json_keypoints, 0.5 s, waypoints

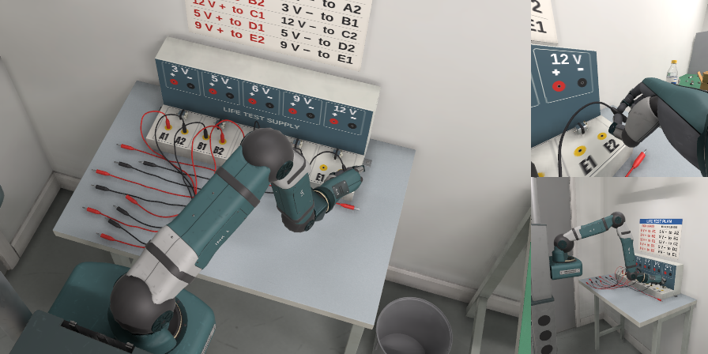R 654 -226 104, 76 14 -63, 44 -83 34, 0, tips 18 36 106, 19 56 107, 7 45 62. Base. Camera -316 -374 1517, 52 20 -83, 36 -93 0
{"arm": {"points": [563.1, -243.0, 179.8, 649.9, -217.7, 100.2, 658.7, -234.3, 107.0], "thumb": [18.1, 35.7, 105.6], "index": [18.6, 56.2, 107.1], "middle": [6.6, 44.8, 62.1]}, "base": [0.0, 0.0, 0.000]}

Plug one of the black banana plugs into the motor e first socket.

{"arm": {"points": [562.6, -227.7, 157.3, 667.1, -189.2, 111.4, 673.9, -207.6, 115.9], "thumb": [18.2, 41.6, 103.0], "index": [20.1, 48.8, 102.9], "middle": [6.6, 44.8, 62.9]}, "base": [0.0, 0.0, 0.001]}
